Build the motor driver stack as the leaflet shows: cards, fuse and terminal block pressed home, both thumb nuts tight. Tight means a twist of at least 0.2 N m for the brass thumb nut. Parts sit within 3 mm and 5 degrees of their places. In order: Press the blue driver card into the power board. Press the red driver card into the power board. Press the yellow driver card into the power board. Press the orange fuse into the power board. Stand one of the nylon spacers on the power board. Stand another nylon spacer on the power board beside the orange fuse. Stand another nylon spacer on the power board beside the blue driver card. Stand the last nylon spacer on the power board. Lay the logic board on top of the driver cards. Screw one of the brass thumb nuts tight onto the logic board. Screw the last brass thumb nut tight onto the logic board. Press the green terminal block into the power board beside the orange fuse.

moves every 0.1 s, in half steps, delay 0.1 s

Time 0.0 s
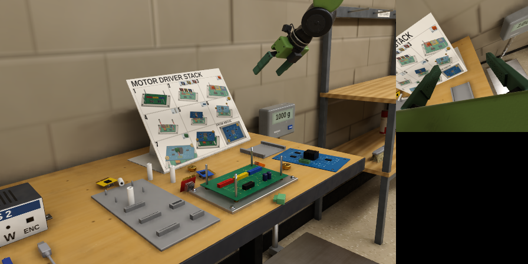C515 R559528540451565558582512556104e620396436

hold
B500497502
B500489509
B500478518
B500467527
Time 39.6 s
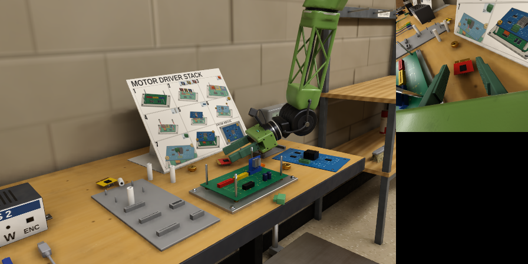C515 R515585482409539483481500598059e598450473

R490514497
hold
hold
R500500500500500500460
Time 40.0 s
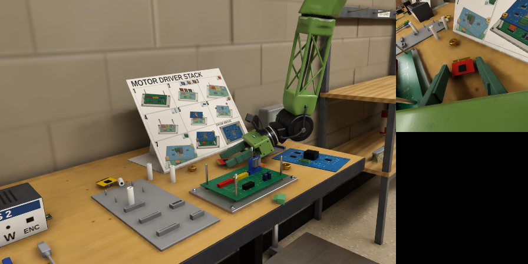C515 R513587481409539483481500598059e596452473

R500500500500500500460
R500500500500500500460
R500500500500500500460
R500500500500500500490
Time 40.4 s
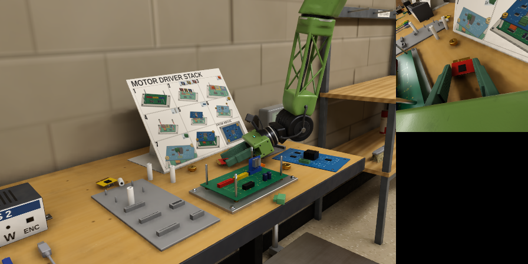C515 R513587481409539483481500598045e596452473

R500500500500500500490
R500498500500500500490
hold
R500500500
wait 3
R500494500
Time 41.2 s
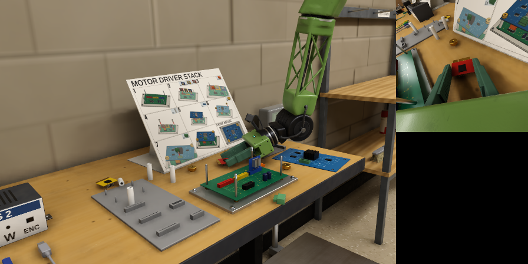C515 R513587481409539483481500598045e596452473

R499488498503496500500
R500482493512488504500
R498480487523478505500
R498480480536466509500
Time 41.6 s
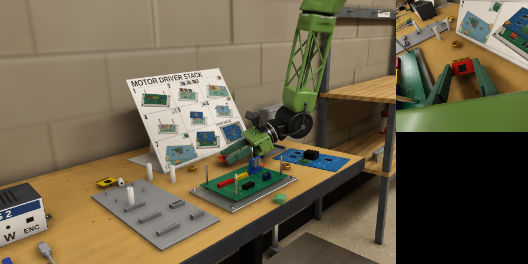C515 R513584480410539479473490596045e598449472

R499482474544456513500
R499486471552450517500
R500488468554446521500
R498490467553444523500
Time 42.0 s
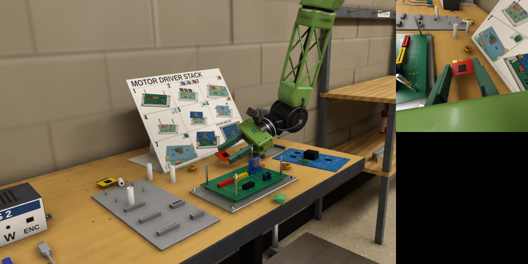C515 R513581474416539462447454571045e599448473

R498492470555444525500
R500490468554444528500
R500490468552444529500
R499490471548444530500
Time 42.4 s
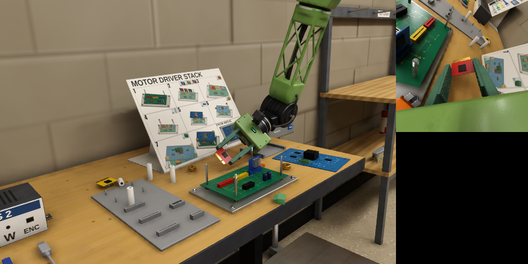C515 R512579467427542446440423521045e598448472

R501492470548444530500
R502492472548444532500
R500492473546442534500
R500492473543442533500
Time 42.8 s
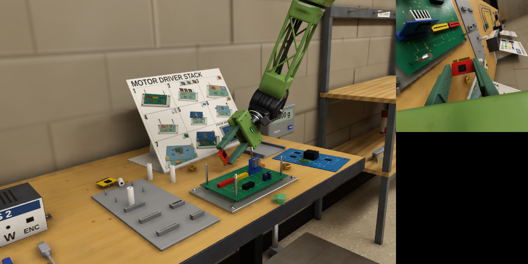C515 R513577461442547434462412470045e597447469

R499490471542442534500
R499490471542440534500
R500492473540438535500
R501492474537438535500
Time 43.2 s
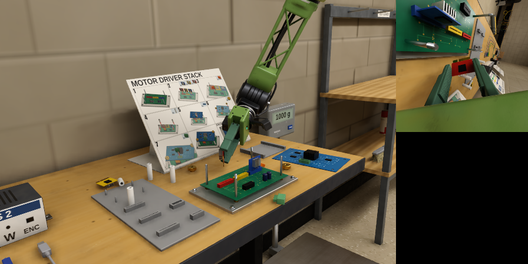C515 R513575455460556428506423437045e594445464

R501492474535436536500
R500492473534436535500
R500494473533434533500
R500494473530432532500
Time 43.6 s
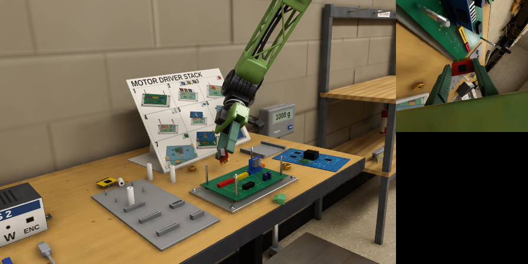C515 R513574449479566428556448435045e591443457

R501492477528432532500
R503492476526430530500
R501492474525430529500
R500492473522428528500
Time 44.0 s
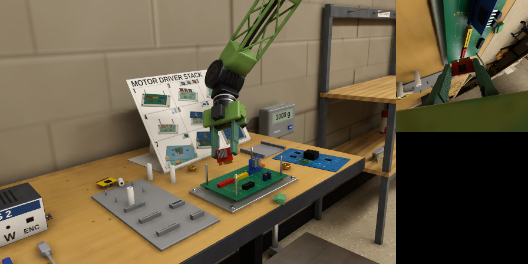C515 R513572444497577436591476467045e588441448

R500492476521426527500
R500492476519426523500
R500494476517426520500
R501494477516424518500
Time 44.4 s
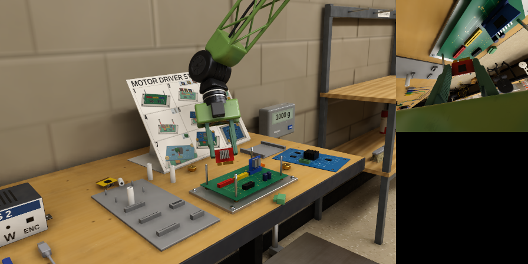C515 R513570439514586451598495518045e584439437

R499496478514428517500
R500506483511440512500
R498516487507454507500
R500526493505470504500
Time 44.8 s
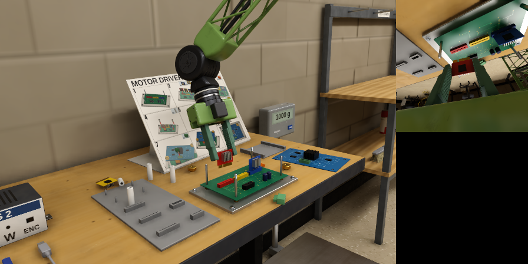C515 R513571435524591467580500559045e581439428

R499530496504484502500
R500528497501494502500
R500520500
R501508502
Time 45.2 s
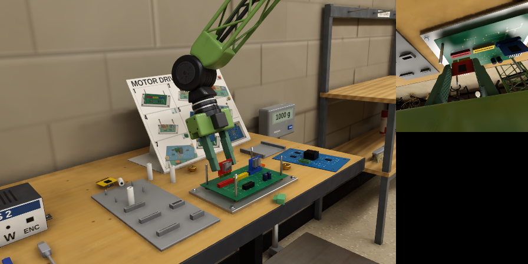C515 R513577435526592470576500565045e579441427

hold
R500500500
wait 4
R500502500
R500504500
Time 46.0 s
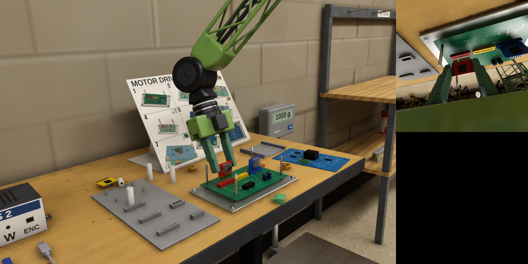C515 R513577435525592470576501565045e579442427

R499506498499500498500
R499508498
R499510498
R500512500
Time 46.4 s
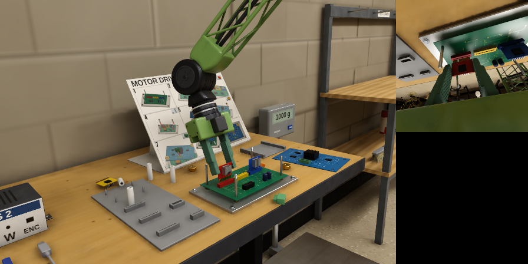C515 R513579434526592469576500565045e578443427

R500512500
R500512500
R500512500
R500512500
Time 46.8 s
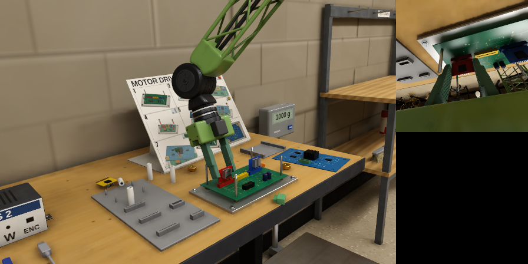C515 R513581434526591469576500565045e577445428

R502512499
R502514499
R502514499
hold
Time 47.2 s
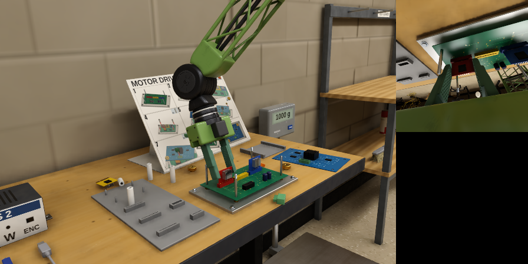C515 R513581434526592469576500565045e577445428

hold
hold
R500510500
R500504500
R500498500
R498494501
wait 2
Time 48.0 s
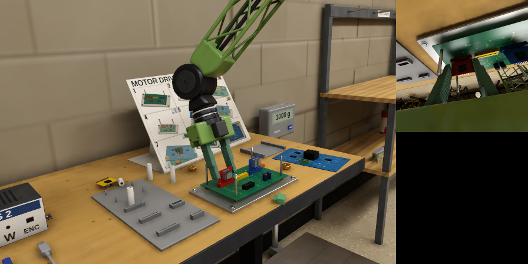C515 R513581434526592470576500565045e577444427

hold
R498496501499500498510
R498498501499500498508
R500502500
hold
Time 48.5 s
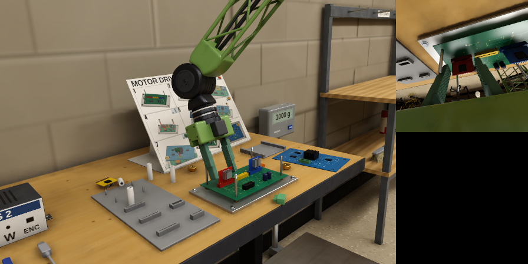C515 R513581435526591469576500565053e577445428

hold
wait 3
R500494500
R500484500
R500468500
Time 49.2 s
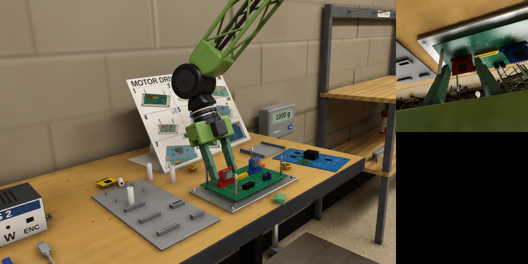C515 R513580434527591469576500565053e578444427

R496456501501500502500
R482452506507500507500
R464456511515498514500
R437474518525496524500
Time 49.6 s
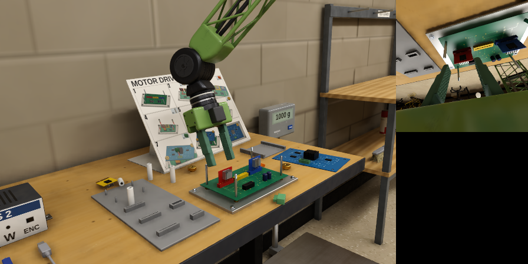C515 R509570436522594474575500566053e581437425

R411494524535496532503
R390508529543494540500
R379516534548494547500
R383516532545494546500
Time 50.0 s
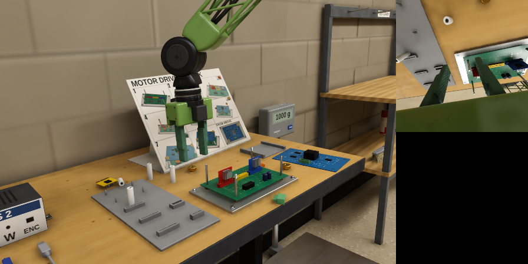C515 R488571442496600503573501569056e579437417

R393514525542494542500
R408510519534494535500
R423508513528494529500
R435508512524494527503
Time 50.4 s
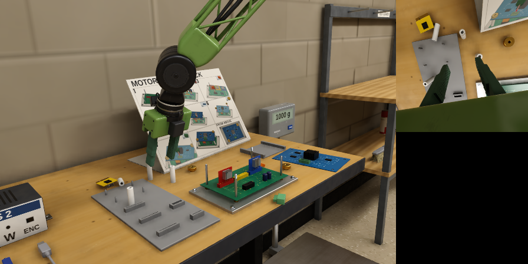C515 R468573446471592526569501572056e574442411

R441506507520496525500
R447508508518496522500
R451508510518496519500
R453508509518496519500
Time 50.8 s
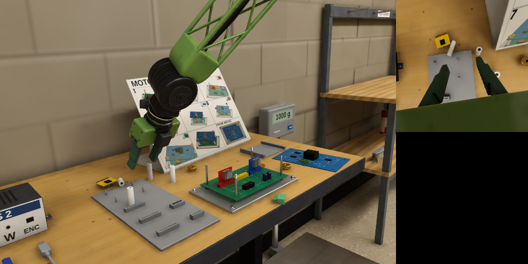C515 R457575448457582537567502574059e571447409

R453506509518498519500
R454508511517498517500
R454510511518498519500
R449506511519496521500
